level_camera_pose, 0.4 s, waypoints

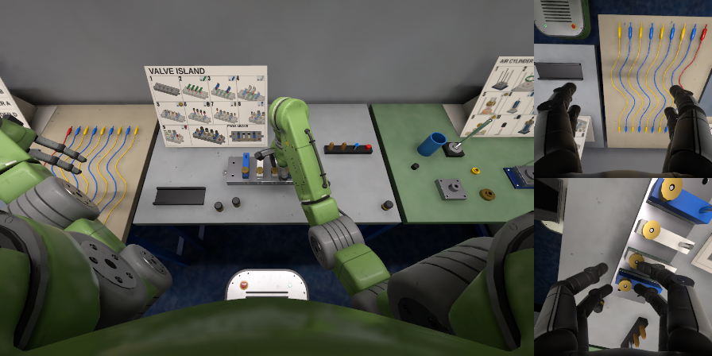R 52 641 373, 0 100 1, -39 0 92, 39, tips 18 -28 146, 18 27 146, -18 24 147, -18 -24 146. L -574 500 305, 0 100 0, -100 0 0, 126, tips 18 74 147, 18 -74 147, -18 -74 147, -18 74 147. Base. Head 0 62. Camera 752, 0 88 47, 100 0 0
R513660343500600501461500592039t500500500i500500500m500500500r500500500 L357625326500600500400500500126t500500500i500500500m500500500r500500500 B500500500 E500500

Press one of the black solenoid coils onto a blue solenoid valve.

R486663331500600500438500579037t501502500m500502500r500498500 L356625326500600500400500499126 B501500500
